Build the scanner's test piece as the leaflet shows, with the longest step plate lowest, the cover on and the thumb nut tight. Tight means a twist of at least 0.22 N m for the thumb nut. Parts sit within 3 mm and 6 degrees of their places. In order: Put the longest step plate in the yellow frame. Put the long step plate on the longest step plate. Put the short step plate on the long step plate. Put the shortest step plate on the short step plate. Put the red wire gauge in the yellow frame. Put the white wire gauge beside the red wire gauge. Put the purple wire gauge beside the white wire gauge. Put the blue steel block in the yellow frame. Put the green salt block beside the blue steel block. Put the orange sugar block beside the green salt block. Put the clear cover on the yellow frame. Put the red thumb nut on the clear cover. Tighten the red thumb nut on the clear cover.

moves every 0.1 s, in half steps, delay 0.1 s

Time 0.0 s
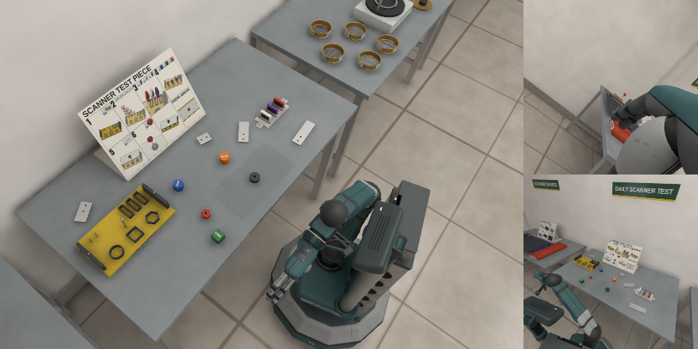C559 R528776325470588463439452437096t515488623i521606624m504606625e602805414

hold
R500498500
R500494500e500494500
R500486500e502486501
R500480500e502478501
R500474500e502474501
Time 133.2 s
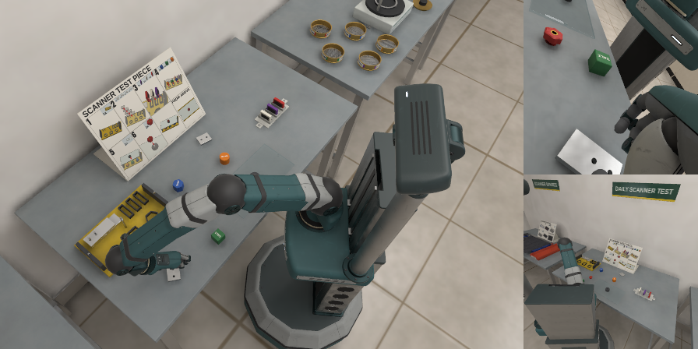C559 R443823355497600509597501523031t516515607i516579608m506544574e489725367

hold
hold
R500500500502502501500
R500500500503504503500
R501500498506508505500
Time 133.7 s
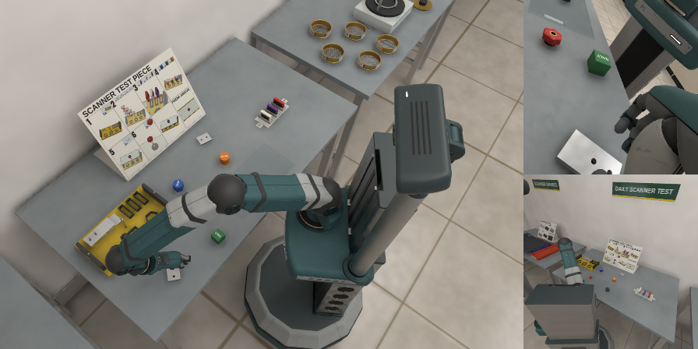C559 R443823355497600509598501522031t516515607i516579608m506544574e489724367

R501498498509512505500
R501496498512518507500
R501496498514522511500
R501496498515526513500
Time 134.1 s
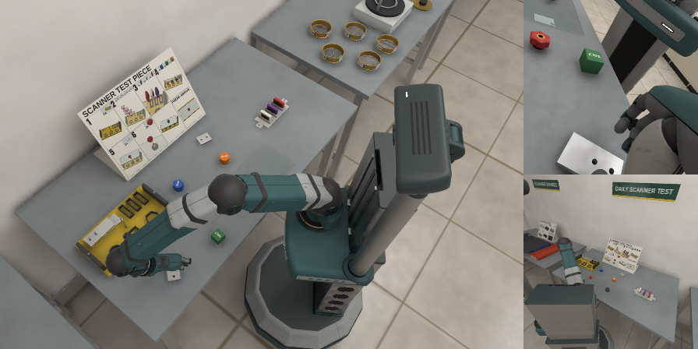C559 R443822355493598517599505511031t516515607i516579608m506544574e489724366

R501496498517528514500
R501496498516530515500
R501496498514530517500
R503496500513530519500
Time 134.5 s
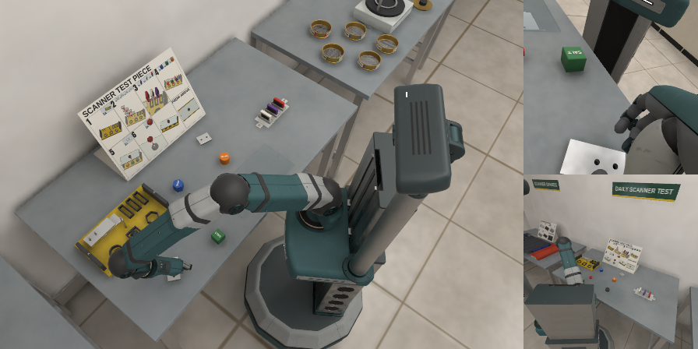C559 R443821355488594531598516492031t516515607i516579608m506544574e491722366

R501496498510530519500
R501496498509530520500
R500496500508530522500
R500496500506530521500
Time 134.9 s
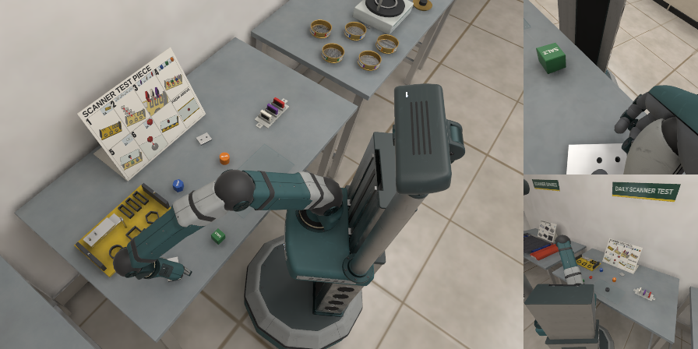C559 R443820355482589542591531472031t516515607i516579608m506544574e493718366

R500496500505530519500
R500498500504530521500
R500498500502530523500
R499498502501530521500
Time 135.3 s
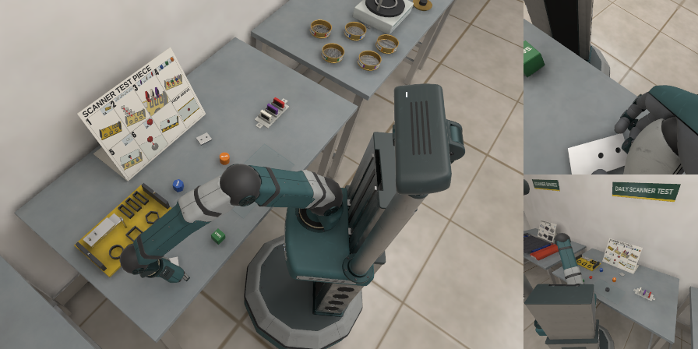C559 R443820355479584550576546454031t516515607i516579608m506544574e497714367

R499498502499530523500
R499498502498530522500
R499498502497530523500
R499498502495530522500
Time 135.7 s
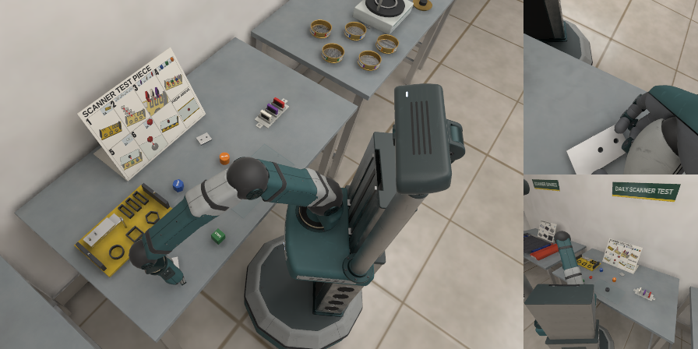C559 R443819355478581554555556438031t516515607i516579608m506544574e501709369

R502498501494530521500
R500498500494530521500
R500500500492530522500
R499500502491530521500
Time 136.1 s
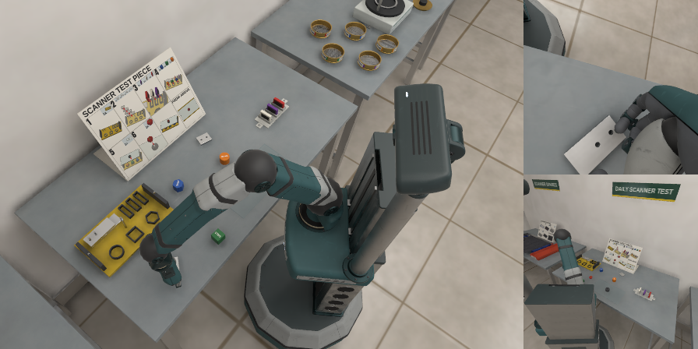C559 R443819355478580556530560426031t516515607i516579608m506544574e505704371

R499498502489530520500
R500498500489530520500
R502500501488530518500
R502500501488530518500
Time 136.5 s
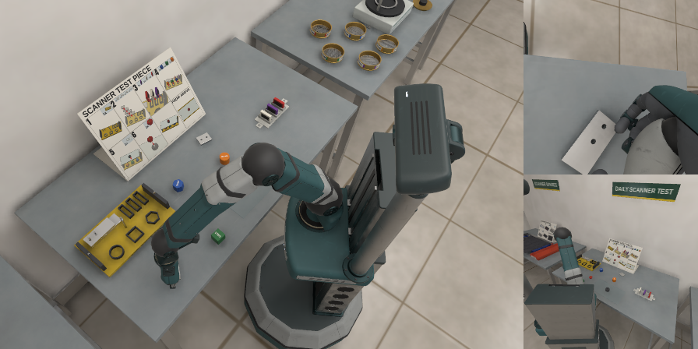C559 R443819355479581555503556418031t516515607i516579608m506544574e510700373

R500500500486530517500
R500500500485530516500
R500500500486530514500
R499502502484532513500
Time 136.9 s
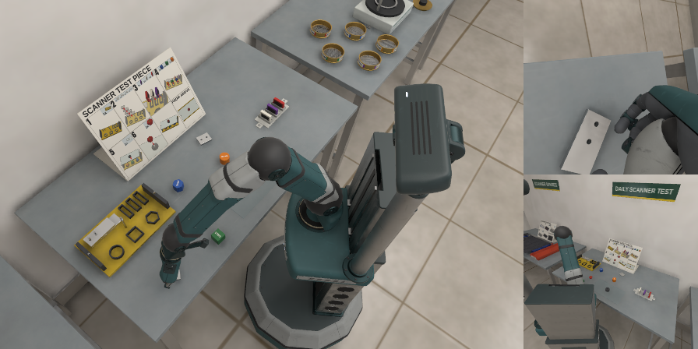C559 R443819355481584551477546414031t516515607i516579608m506544574e513697375

R497504500483532512500
R499504502483530512500
R497504503483530512500
R500506503482532509500
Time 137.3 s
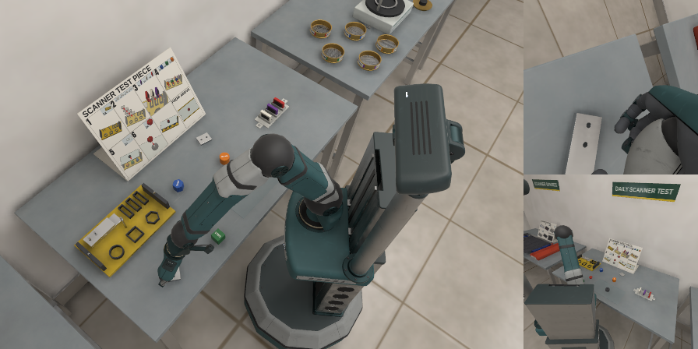C559 R443820355484588544454533418031t516515607i516579608m506544574e515696376

R500508500481532508500
R500508500481532508500
R500508503479532506500
R500506503481530505500
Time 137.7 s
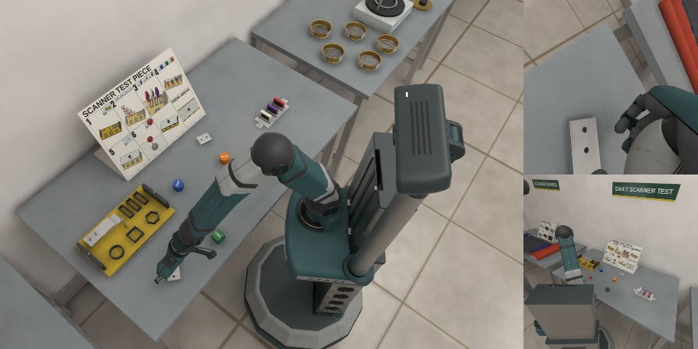C559 R443822355489594534433518428031t516515607i516579608m506544574e515696377

R500506503480530502500
R499506504479532501500
R499508504479532501500
R497508503480530499500
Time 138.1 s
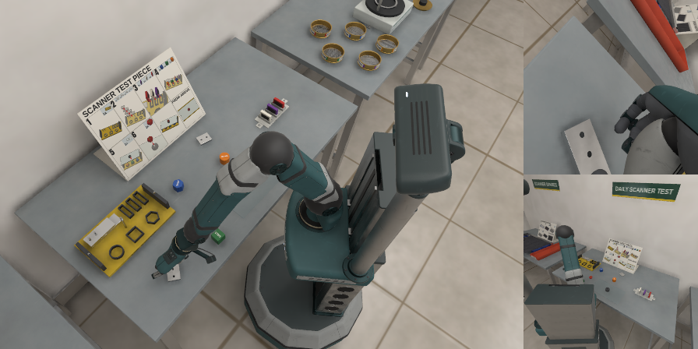C559 R443824355494598521418507444031t516515607i516579608m506544574e514696378

R497508503480530499500
R499508504481528498500
R499506504484524497500
R500504503487520497500
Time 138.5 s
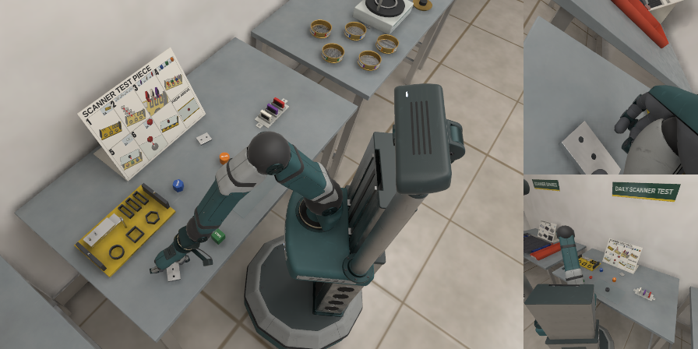C559 R443825355498600508408501462031t516515607i516579608m506544574e513697379

R500504503488516498500
R500502503493512499500
R499500502496506499500
hold
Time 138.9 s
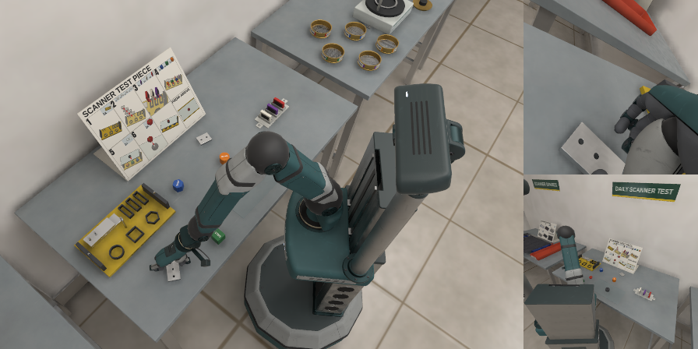C559 R443826355500600500404500472031t516515607i516579608m506544574e512697379

hold
R500500500500500500500
hold
R500502500
R502504501
R502508501
R502512501
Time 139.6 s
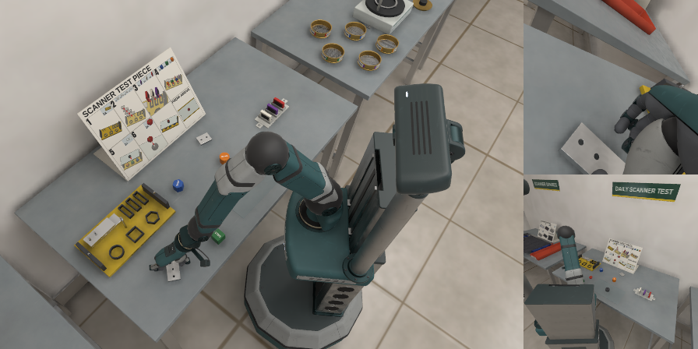C559 R443826355500600500404500473031t516515607i516579608m506544574e512697379

R500512500
R500512500
R502510501
R502512501
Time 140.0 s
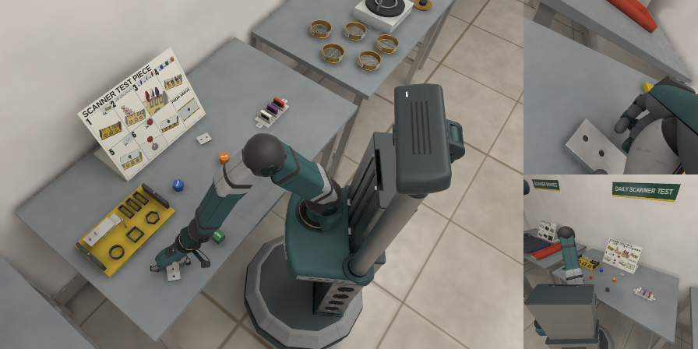C559 R443829355500600500404500473031t516515607i516579608m506544574e510699378

R500512500
R500510500
R500508500
R500506500
